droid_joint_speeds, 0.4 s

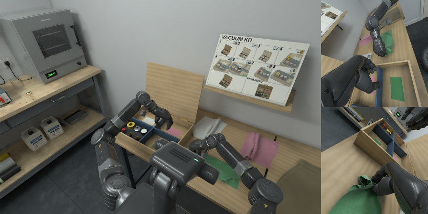R joints 90 5 -84 67 98 -57 -34, 536 137 16, 4 1 -100, 0 100 1, 0, tips 11 37 124, 21 49 125, 4 52 126, -13 49 123, -28 49 109. L joints 84 63 -45 91 105 -91 -32, 499 329 182, -1 0 -100, -48 88 0, 31, tips 15 -23 124, 21 -70 125, 4 -70 126, -13 -71 122, -27 -72 109. Torso joints 186. Base. Camera -95 -133 903, 62 50 -60, 59 -81 -6

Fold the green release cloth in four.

[0.01, 0.00, 0.01, 0.00, 0.00, -0.01, 0.01, 1.00, 0.000, 0.000, 0.000, 0.000, 0.000, 0.000, 0.000, 0.000, 0.000, 0.000, 0.000, 0.000, 0.000, 0.000, 0.000, 0.00, 0.00, 0.00, 0.00, 0.00, 0.00, 0.00, 0.67, 0.000, 0.000, 0.000, 0.000, 0.000, 0.000, 0.000, 0.000, 0.000, 0.000, 0.000, 0.000, 0.000, 0.000, 0.000, 0.001, 0.000, 0.000, 0.000]
